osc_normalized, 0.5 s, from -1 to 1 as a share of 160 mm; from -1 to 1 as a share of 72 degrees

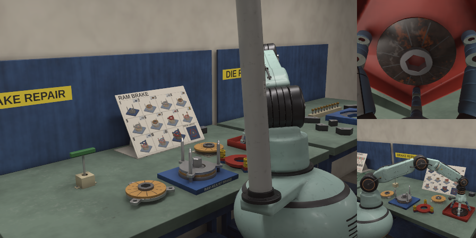R 364 -548 18, -1 0 -100, 99 13 -1, 142, tips 0 -82 147, 72 41 147, -72 42 147. Base. Camera -452 895 491, 66 -72 -21, -74 -67 -3

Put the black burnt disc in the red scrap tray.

[0.017, 0.039, 0.159, 0.000, 0.000, 0.000, -1.00, 0.000, 0.000, 0.000, -0.009, -0.008, 0.002, 0.012, -0.009, 0.001, 0.000, 0.000, 0.000]
